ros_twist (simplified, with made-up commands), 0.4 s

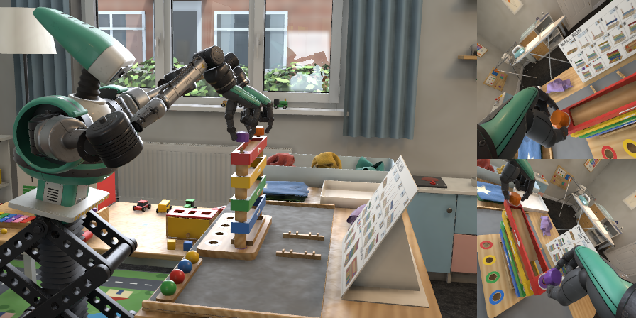R 526 -95 335, 0 0 -100, 82 57 0, 18, tips 15 23 124, 15 68 125, 7 45 63, -10 43 56, -22 42 51. L 536 184 314, 0 0 -100, -100 -9 0, 23, tips 17 -20 124, 15 -72 125, 7 -45 74, -10 -42 65, -21 -40 60. Base. Camera 731 -1541 549, -14 97 -19, 99 15 1

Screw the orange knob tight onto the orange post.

right_twist: {linear: {x: 0.000, y: 0.000, z: 0.000}, angular: {x: 0.00, y: 0.00, z: 0.00}}
right_gripper: {position: 0.003}
right_thumb: {thumb_x: 0.000, thumb_y: 0.000, thumb_z: 0.000}
right_index: {index_x: 0.000, index_y: 0.000, index_z: 0.000}
right_middle: {middle_x: 0.000, middle_y: 0.000, middle_z: 0.000}
right_ring: {ring_x: 0.000, ring_y: 0.000, ring_z: 0.000}
right_little: {little_x: 0.000, little_y: 0.000, little_z: 0.000}
left_twist: {linear: {x: 0.000, y: 0.000, z: 0.000}, angular: {x: 0.00, y: 0.00, z: 0.00}}
left_gripper: {position: 0.004}
left_thumb: {thumb_x: -0.009, thumb_y: -0.023, thumb_z: -0.004}
left_index: {index_x: 0.006, index_y: 0.026, index_z: -0.004}
left_middle: {middle_x: 0.000, middle_y: 0.000, middle_z: 0.000}
left_ring: {ring_x: 0.000, ring_y: 0.000, ring_z: 0.000}
left_little: {little_x: 0.000, little_y: 0.000, little_z: 0.000}
cmd_vel: {linear: {x: 0.000, y: 0.000}, angular: {z: 0.000}}
